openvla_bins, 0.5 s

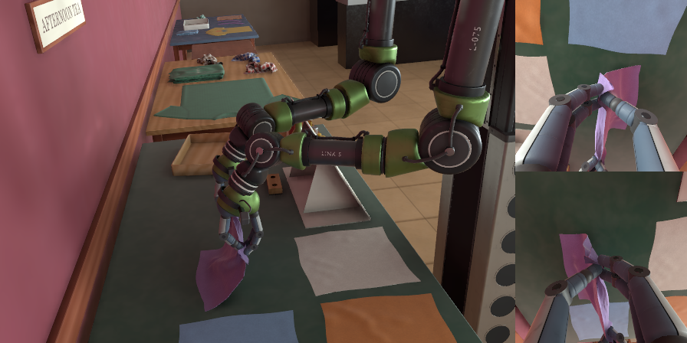R -55 95 1227, 9 90 43, 99 -13 6, 0, tips 0 -7 145, 12 3 147, -12 4 146. L -31 167 1071, 9 90 42, -99 13 -7, 0, tips 0 8 145, 12 -5 146, -12 -2 147. Base. Camera 743, -7 -90 -42

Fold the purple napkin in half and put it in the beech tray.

156 147 141 128 128 128 0 128 128 128 128 128 128 128 128 128 156 147 140 128 128 128 0 128 128 128 128 128 128 128 128 128 128 128 128
